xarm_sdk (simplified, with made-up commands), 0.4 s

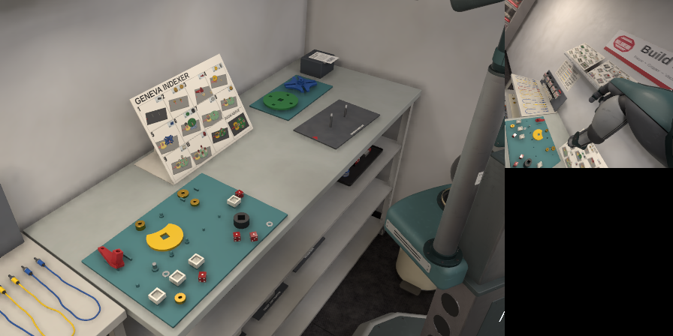R 151 296 736, 13 45 -88, 34 82 46, 54, tips 15 -1 124, 15 93 125, 6 44 74. Base. Camera -620 891 960, 74 -30 -60, -38 -92 -1
arm.set_servo_cartesian([150.6, 295.6, 735.5, 152.3, -2.3, 158.8])
arm.set_gripper_position(479)
arm.move_thumb(15.3, -0.6, 124.3)
arm.move_index(14.9, 93.4, 125.0)
arm.move_middle(6.1, 43.7, 74.0)
base.move(0.0, 0.0, 0.0)

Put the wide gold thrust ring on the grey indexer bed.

arm.set_servo_cartesian([197.6, 357.6, 677.8, 157.7, -2.4, 155.1])
arm.set_gripper_position(275)
arm.move_thumb(15.5, 15.0, 107.8)
arm.move_index(15.1, 79.0, 108.5)
arm.move_middle(6.1, 43.7, 73.9)
